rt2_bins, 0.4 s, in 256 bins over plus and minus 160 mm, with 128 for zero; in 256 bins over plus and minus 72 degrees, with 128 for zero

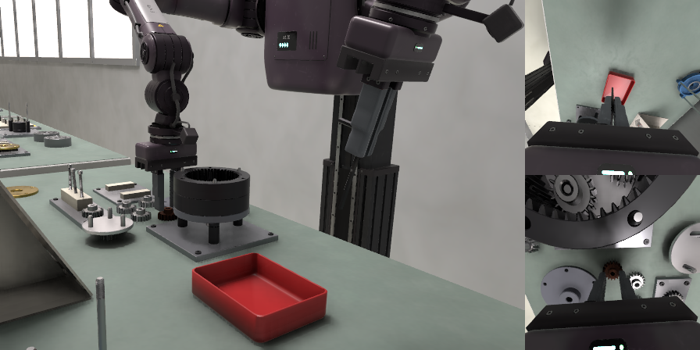R 418 -58 31, 0 -1 -100, 100 5 0, 23. L 460 428 222, 4 -26 -97, 99 14 0, 5. Base. Camera 855 725 293, -64 -74 -22, -76 65 4

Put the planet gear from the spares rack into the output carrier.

0 146 120 150 128 128 131 192 128 128 128 128 128 128 255 128 128 128
